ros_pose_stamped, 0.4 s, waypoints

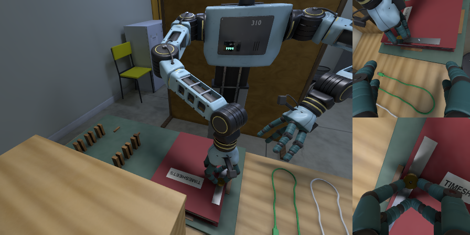R 549 -74 53, 0 0 -100, 21 -98 0, 17, tips 17 -17 129, 19 16 130, -19 5 126, -19 -5 126. L 476 81 140, 33 -59 -73, -93 -5 -37, 112, tips 18 66 131, 19 -66 131, -19 -67 131, -19 66 131. Base. Camera 901 -129 519, -80 -17 -57, -18 98 -5
right_pose: {position: {x: 0.5493, y: -0.0737, z: 0.0529}, orientation: {x: 0.994, y: 0.108, z: -0.001, w: 0.001}}
right_gripper: {position: 0.0165}
right_thumb: {thumb_x: 0.0173, thumb_y: -0.0166, thumb_z: 0.1294}
right_index: {index_x: 0.0186, index_y: 0.0161, index_z: 0.1300}
right_middle: {middle_x: -0.0186, middle_y: 0.0046, middle_z: 0.1258}
right_ring: {ring_x: -0.0186, ring_y: -0.0051, ring_z: 0.1256}
left_pose: {position: {x: 0.4762, y: 0.0811, z: 0.1398}, orientation: {x: 0.631, y: -0.685, z: 0.353, w: 0.088}}
left_gripper: {position: 0.1117}
left_thumb: {thumb_x: 0.0183, thumb_y: 0.0665, thumb_z: 0.1313}
left_index: {index_x: 0.0186, index_y: -0.0660, index_z: 0.1311}
left_middle: {middle_x: -0.0186, middle_y: -0.0666, middle_z: 0.1309}
left_ring: {ring_x: -0.0186, ring_y: 0.0662, ring_z: 0.1310}
base: {forward: 0.0000, left: 0.0000, turn_left: 0.000}

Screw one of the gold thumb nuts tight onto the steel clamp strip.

right_pose: {position: {x: 0.5508, y: -0.0697, z: 0.0532}, orientation: {x: 1.000, y: -0.002, z: -0.003, w: 0.002}}
right_gripper: {position: 0.0016}
right_thumb: {thumb_x: 0.0183, thumb_y: 0.0112, thumb_z: 0.1148}
right_index: {index_x: 0.0186, index_y: -0.0228, index_z: 0.1040}
right_middle: {middle_x: -0.0186, middle_y: -0.0212, middle_z: 0.1074}
right_ring: {ring_x: -0.0186, ring_y: 0.0207, ring_z: 0.1073}
left_pose: {position: {x: 0.4762, y: 0.0811, z: 0.1398}, orientation: {x: 0.631, y: -0.685, z: 0.353, w: 0.087}}
left_thumb: {thumb_x: 0.0183, thumb_y: 0.0664, thumb_z: 0.1314}
left_index: {index_x: 0.0186, index_y: -0.0664, index_z: 0.1309}
left_middle: {middle_x: -0.0186, middle_y: -0.0665, middle_z: 0.1310}
left_ring: {ring_x: -0.0186, ring_y: 0.0664, ring_z: 0.1309}
base: {forward: 0.0001, left: 0.0000, turn_left: 0.000}
